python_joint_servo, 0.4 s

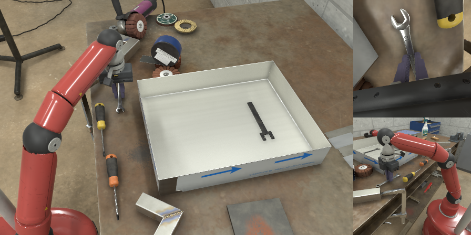R joints -47 21 -2 54 1 104 -38, 404 365 868, 0 0 -100, -100 10 0, 13. Torso joints 195. Camera 416 -489 1669, 15 65 -74, 98 -22 0
arm.servo_j([-0.829, 0.375, -0.028, 0.940, 0.014, 1.822, -0.667])
arm.gripper.move(0.013)
torso.move(0.195)

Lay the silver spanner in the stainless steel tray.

arm.servo_j([-0.831, 0.395, -0.023, 0.719, -0.028, 1.935, -0.706])
arm.gripper.move(0.000)
